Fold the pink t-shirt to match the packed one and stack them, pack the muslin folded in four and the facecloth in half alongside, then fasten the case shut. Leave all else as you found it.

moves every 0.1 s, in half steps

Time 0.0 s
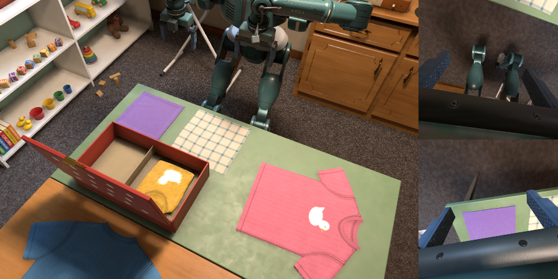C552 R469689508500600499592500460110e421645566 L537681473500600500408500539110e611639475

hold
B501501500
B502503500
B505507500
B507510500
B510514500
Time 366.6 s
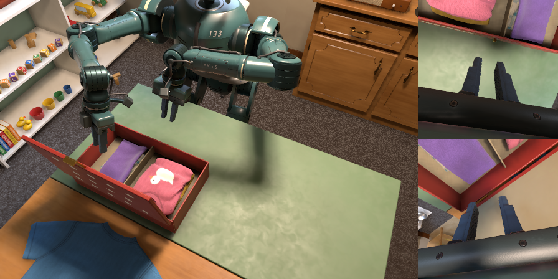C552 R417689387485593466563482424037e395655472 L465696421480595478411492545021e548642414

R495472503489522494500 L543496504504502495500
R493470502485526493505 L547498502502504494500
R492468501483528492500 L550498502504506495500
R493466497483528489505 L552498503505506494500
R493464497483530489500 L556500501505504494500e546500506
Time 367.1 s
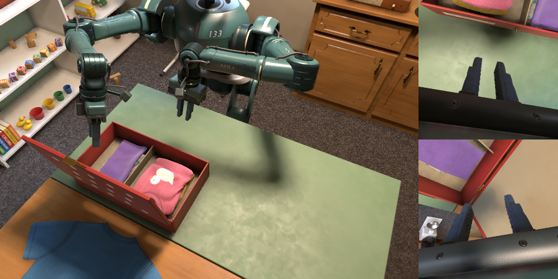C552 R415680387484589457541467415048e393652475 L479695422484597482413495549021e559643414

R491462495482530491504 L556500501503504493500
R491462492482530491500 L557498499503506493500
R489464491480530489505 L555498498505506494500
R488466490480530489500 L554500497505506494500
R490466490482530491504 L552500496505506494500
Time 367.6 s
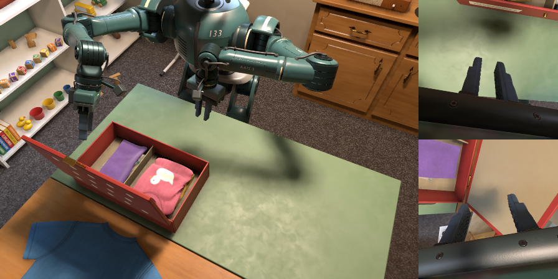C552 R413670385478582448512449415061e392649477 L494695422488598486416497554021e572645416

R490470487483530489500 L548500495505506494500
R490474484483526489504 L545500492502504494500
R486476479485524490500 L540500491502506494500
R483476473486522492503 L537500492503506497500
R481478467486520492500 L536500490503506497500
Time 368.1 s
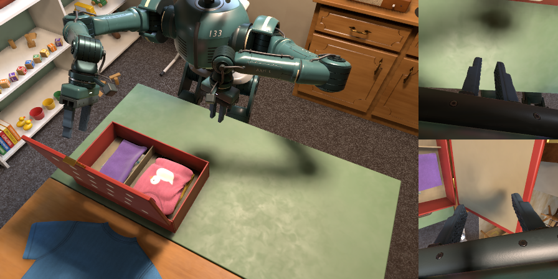C552 R409663379473577442488437423068e394647475 L505695420491599490418499558021e583649419

R482480465486520492504 L536500490
R482482465486520492500 L533500491500504497500
R482486468486518492500 L530502491501506498500
R484490472485518493500 L529502493503506497500e524504514
R489494476489516494500 L528502494501506496500
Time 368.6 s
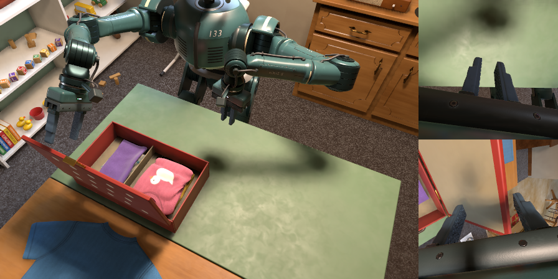C552 R404659370468571438470430435072e399647472 L514696418493599491421500562021e591652423

R491498483493510497500 L525502494
R493502487496502499503 L523502493501504498500
R493506487500500500500 L521502493501504498500
R494508488 L519502492501504498500
R496508489 L519502492501504498500
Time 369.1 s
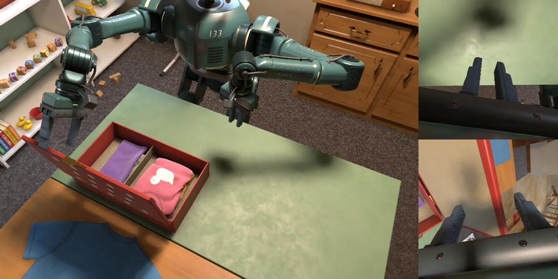C552 R402660367467571438467429437075e402647469 L520696416495600492424501565021e596654426

R495508491 L517502495
R495510491 L514502496500502497500
R496512492 L514502496500504497500
R497512495500500500497 L512500494
R497510495 L512500494501502498500
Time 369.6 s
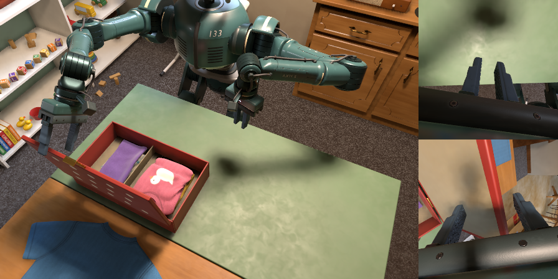C552 R401663365467571437467429437072e403649468 L523696415496600493426502567021e598656428

R497510495 L511502496501502498500
R498510496 L510502498
R498510496 L508502496500502500500
R497510497 L507502498
R498510499 L507502498501502498500
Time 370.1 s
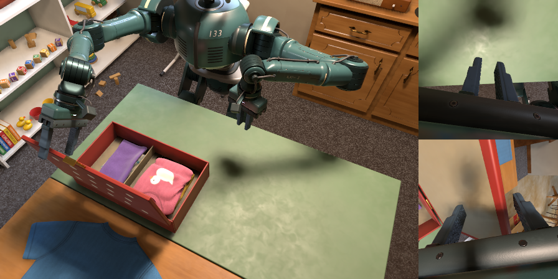C552 R401666364467571437468429437072e403650468 L526697414496600493427502568021e600657429

R498510499 L507500498
R500510497 L505500497500502500500
R500510497 L505502497500502500500
hold
hold
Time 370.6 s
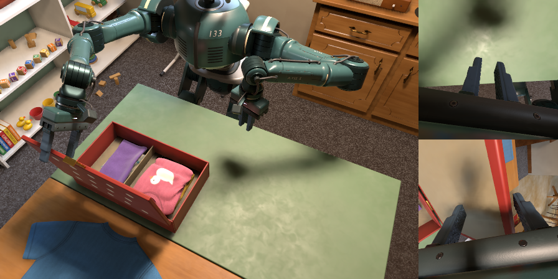C552 R401668363467571437468429437072e403651467 L527697413497600494428502569021e601657429

hold
R500502503500500500494
R502504504500500500488
R502502504
R503500505500500500494
R503500505 L500500500
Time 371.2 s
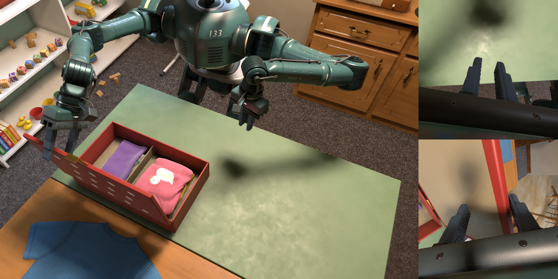C552 R401668364467570437468429438059e401651468 L527697413497600494428502569021e601657429

R503500505
R503498505
R504496508500500500496
R505496509
R504496511500500500497
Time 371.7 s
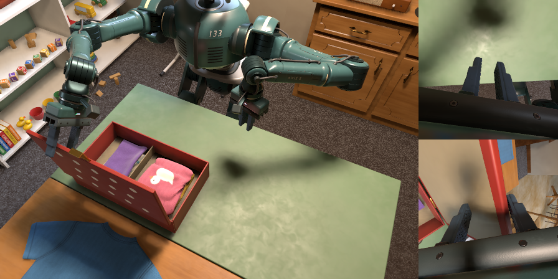C552 R402667366467570437468429437055e400651469 L527697413497600494428502569021e601657429

R506496512
R507496513500500500496
R507496513
R507496516500500500497
R511496519
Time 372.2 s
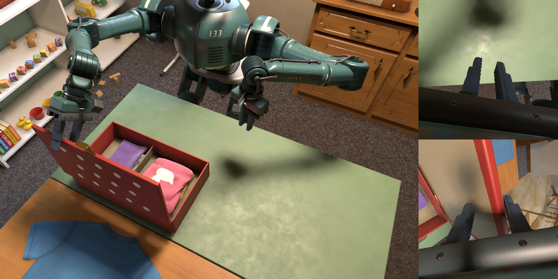C552 R404666370467570437468429438045e397650472 L527697413497600494428502569021e601657429

R511496522500500500496
R510496523
R511496524500500500497
R514498527
R516500528500500500496
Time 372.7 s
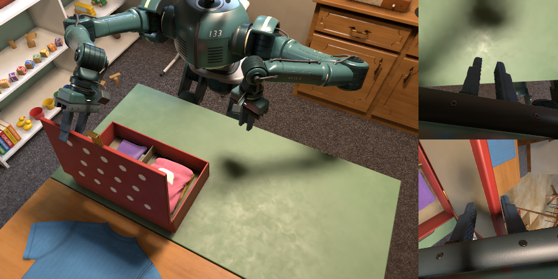C552 R407665376467570437468429438038e394650475 L527697413497600494428502569021e601657429

R516500531
R515502532500500500497
R517504534499500502500
R518508535499500502497
R520510536
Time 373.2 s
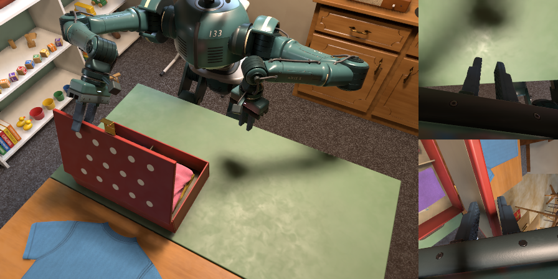C552 R412666385466569436468428438028e389650479 L527697413497600494428502569021e601657429

R518512538500500500496
R520514539
R520518539497500500500
R518520538
R518522538499500502496
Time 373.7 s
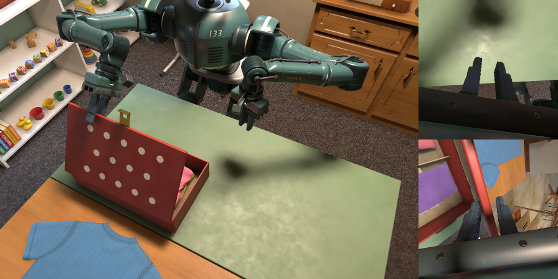C552 R417670396466568435469427440024e385651484 L527697413497600494428502569021e601657429

R520524536499500502500e487502516
R520528536496500502500
R518530535496500502500
R517532534496500502496
R516532531495500503500
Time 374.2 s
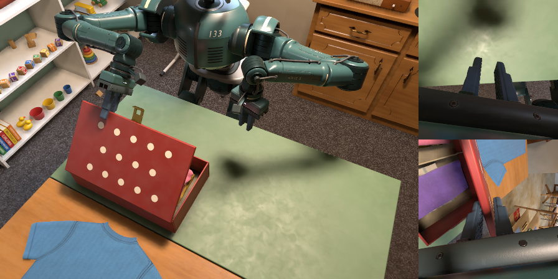C552 R422677405465565432470424442016e382653487 L527697413497600494428502569021e601657429

R515534530495500503500
R511530524495502503500
R509526517495502503500
R510528516495500503500
R511534519495498503503
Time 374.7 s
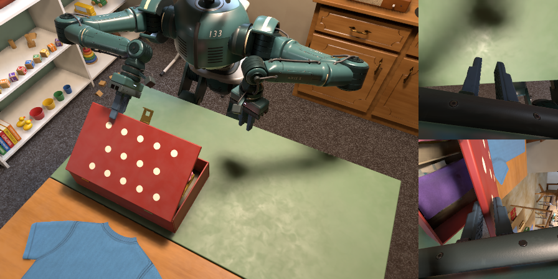C552 R426686412463560429472420447016e381657488 L527697413497600494428502569021e601657429

R509536517495500503500
R507534516496500502503
R507532513496500502500
R506532512496500502500
R505530509496500502500
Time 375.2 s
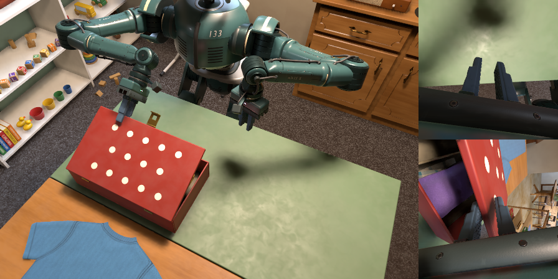C552 R428695416462556426475417450021e380661487 L527697413497600494428502569021e601657429

R504528508
R504526508497500500500
R503524505496500502503
R503522505
R502520504499500502500
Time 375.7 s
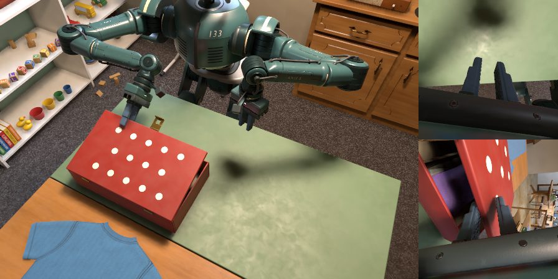C552 R429701418461553425476415453024e380665486 L527697413497600494428502569021e601657429

R502518504497500500500
R500516503496500502500
R502516501
R502514501e503500497
R502510501
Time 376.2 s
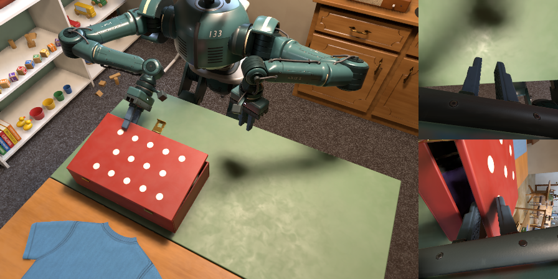C552 R429706418461551424477414454024e380668485 L527697413497600494428502569021e601658429

R500510500499500502503
R500508500
R499508502
R499508502
R500508500497500500500
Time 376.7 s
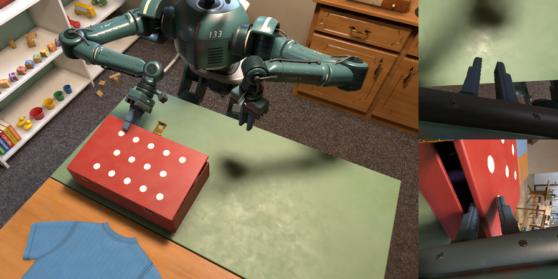C552 R429708419460550423477414455027e381669485 L527697413497600494428502569021e601658429

R500504500
hold
hold
R502500504
R503502505499500502500
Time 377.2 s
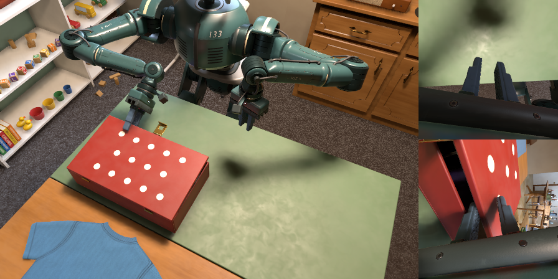C552 R429709419460549423477413456027e381669485 L527697413497600494428502569021e601658429

R505502507
R504502508497500500500
R504502508497500500500e503494497
R502504507e504486495
R503504505e508486493
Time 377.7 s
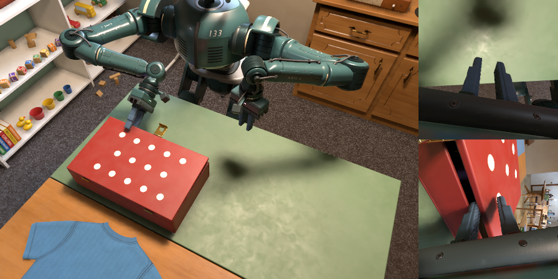C552 R430710421460548422478412458027e381668484 L527697413497600494428502569021e601657429

R503504505e507490495
R503504505e507492495
R504506508
R505506509
R507508511503500500500e505490494
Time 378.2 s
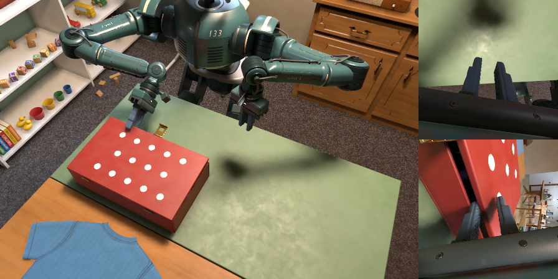C552 R431710421459546421479411459025e382667483 L527697413497600494428502569021e601657429

R507508511e509484492
R507508511e507490495
R506510512e501494498
R506510512
R507510513
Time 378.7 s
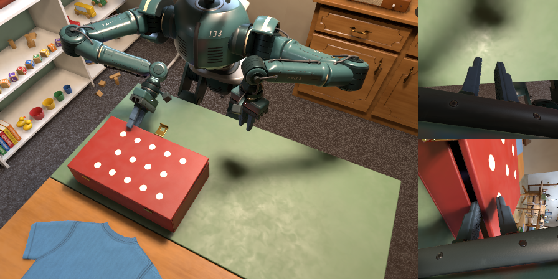C552 R431710422459546421479411460025e383663482 L527697413497600494428502569021e601657429

R507510513e507490495
R507508516e509480495
R509504517e505482497
R507500516e504488498
R504498514
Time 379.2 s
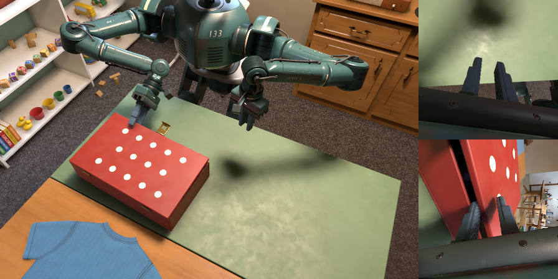C552 R433710425459547421478412459026e385660481 L527697413497600494428502569021e601657429

R504496511
hold
hold
hold
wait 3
R500500497
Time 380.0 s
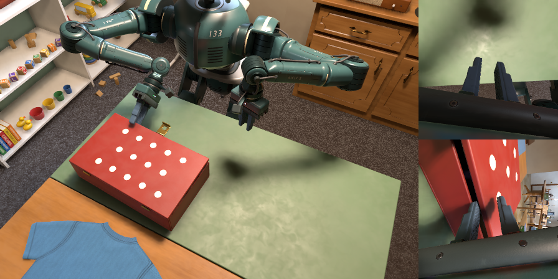C552 R433710426460548422478412457028e385659481 L527697413497600494428502569021e601657429

hold
hold
hold
R504498501501500498500
R510496503505500497496
R512496504508500496500
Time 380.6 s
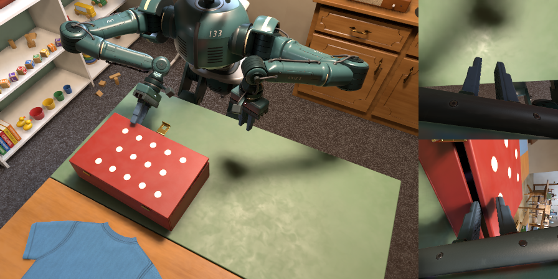C552 R434709427460550423477414455024e385659480 L527697413497600494428502569021e601657429

R513494506509500495497
R516494505512500494500
R519494505512500494495
R522494505515500491500
R523492503517500491495
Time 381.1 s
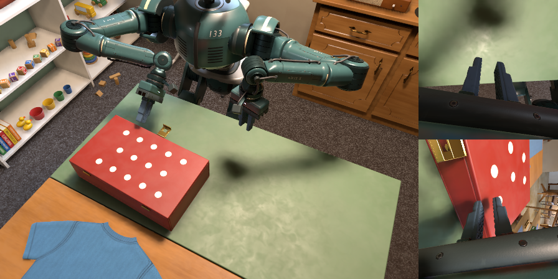C552 R439708428464562430471421445012e387657479 L527697413497600494428502569021e601657429

R524492502520500491500
R528492500522500489500
R531494497523500488500
R532494495526500487496
R532494492526500487500
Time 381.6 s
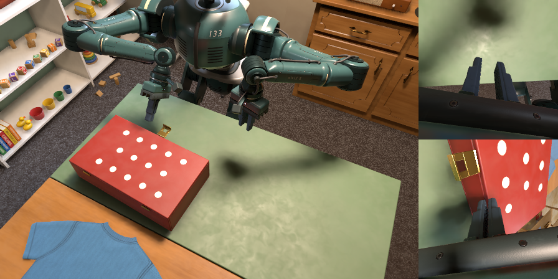C552 R447706427471579446464438430003e390655476 L527697413497600494428502569021e601657429

R533494491526500487495
R532494492524500486500
R529496493523498488500
R525498492520500488500
R523502490519500489500
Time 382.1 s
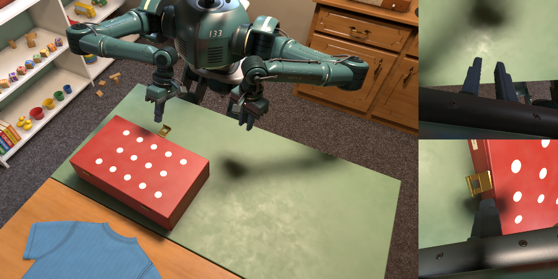C552 R455704425481591464458459419000e395656472 L527697413497600494428502569021e601657429

R519504492517500491500
R516506493513500493500
R512508492511500493500
R511508493509500495500
R509508495508500496500
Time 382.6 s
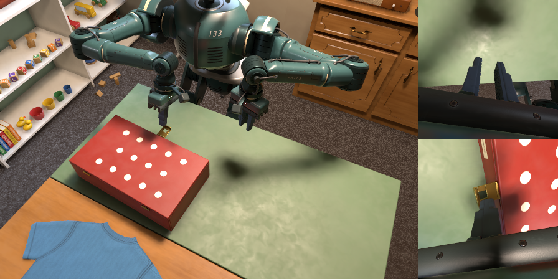C552 R459706423487596475456472415000e398658469 L527697413497600494428502569021e601657429

R508506496507500498500
hold
hold
hold
hold
L498500496500504500500
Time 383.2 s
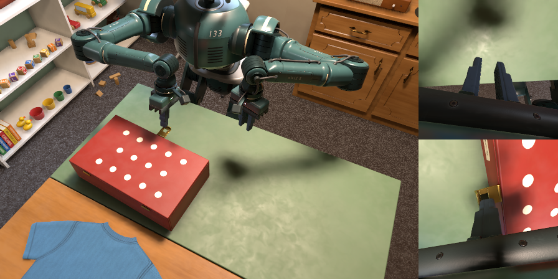C552 R460707423487596477456474414000e399658468 L527697413497600494428502569021e601657429

L495500491498508499497
L493500487498510499500
L493500487500512500500
L493500487500514500500
L490500484500514500500
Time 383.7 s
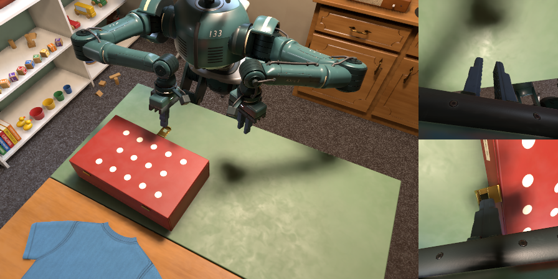C552 R460707423487596477456474414000e399658468 L525697410497600494436503577018e599657428

L487500482498516499500
L485502480498518499497
L482502478498520499500
L478500477500522500500e476490486
L473500476500524500500e474490484
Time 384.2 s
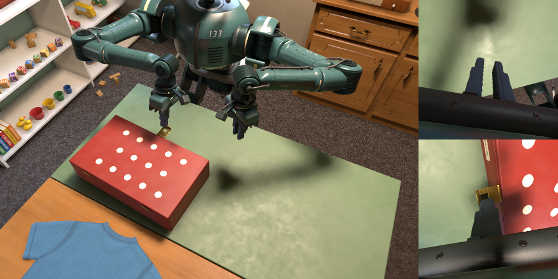C552 R460707423487596477456474414000e399658468 L520697404496600494451503587015e594656424

L472502475498526499496e471494482
L467504471498530499500e469494481
L464502468498532499500
L459502467498534499500
R500502500 L455504467498534499500
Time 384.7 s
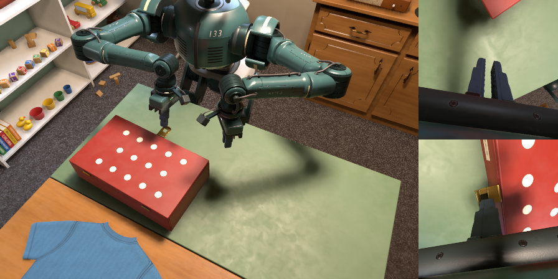C552 R460707423487596477456474414000e399658468 L510698396496600494479505598011e585654419

L445506466498536499500
L435506466498538499497
L418510468497538497500
L404512469497538497496
L398514474498538499500e398498480
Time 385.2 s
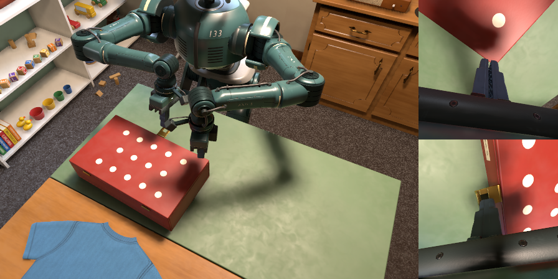C552 R460707423487596477456474414000e399658468 L489700387497600495514506599002e565654411

Re497494503 L402516478498536499495e405500488
L417516485498534499500e418504493
R502500501501500498500 L432516492497532500500
L456516498497526500500
L474514500497520500500
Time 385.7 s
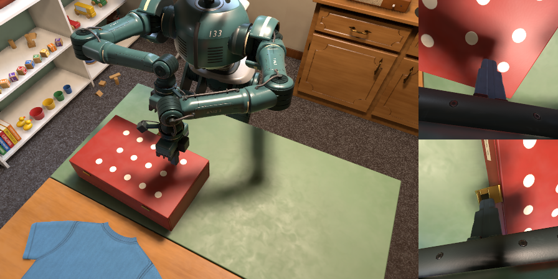C552 R460707423488597478455474414000e399658468 L471705384497600495542506591000e545656409

R502500501500502500500 L486514502498514499500
R502502501501502498500 L490514502500508500500
R503502503501502498500 L492512504500504500500
R503502503501502498500 L493510502500504500500
R503502503503502500500 L496510502500504500500
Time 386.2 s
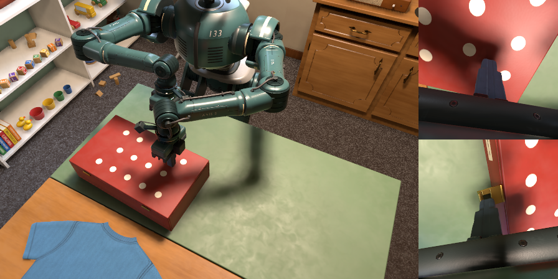C552 R460708423489597479454476415000e399658468 L469708385497600495548506587000e542658409

R503502503 L497510500500504500500
R503502503501502498500 L497510500
R503502503501504498500 L497508500500502500500
R503502503 L500506500500504500500
R503502503503502500500 L500506500
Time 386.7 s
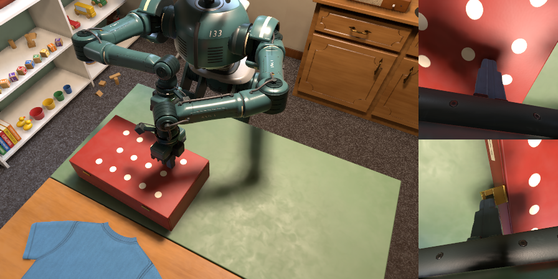C552 R461708424489597480451477416000e400658467 L468710385497600495551506586000e542659409

R503502503 L500508500
R502502501501502498500 L500508500
L500506500
R502500501 L500504500
L500504500
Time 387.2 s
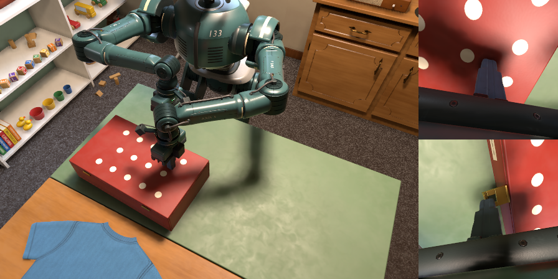C552 R462708424489598482450479416000e400659467 L468712385497600495551506586000e542660409

L500506500
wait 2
R500504500
R498508499
R498510499499502502500
R498508499497502503500
